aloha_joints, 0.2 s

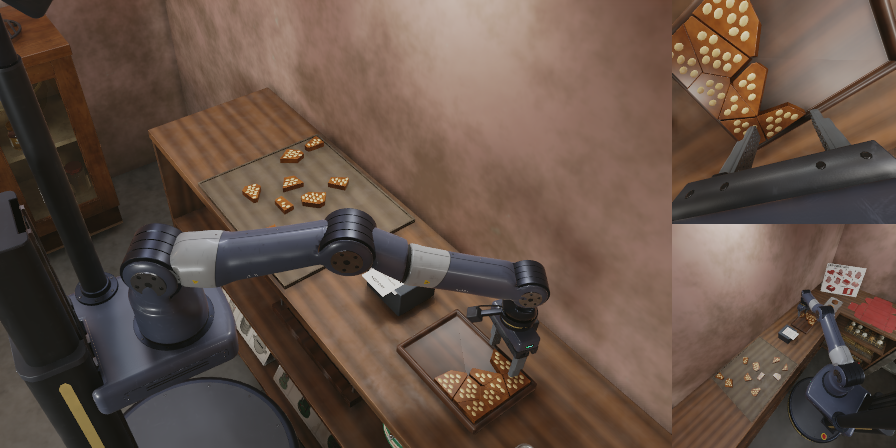R joints 34 82 17 0 81 158, 629 -381 43, 0 -1 -100, 21 98 -1, 70. Torso joints 497. Base. Camera -34 -854 1130, 35 63 -69, 87 -49 0
[0.589, 1.437, 0.293, -0.007, 1.411, 2.766, 0.64, 0.497, 0.000, 0.000, 0.000]

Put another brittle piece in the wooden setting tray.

[0.588, 1.414, 0.304, -0.007, 1.423, 2.766, 0.63, 0.497, 0.000, 0.000, 0.000]
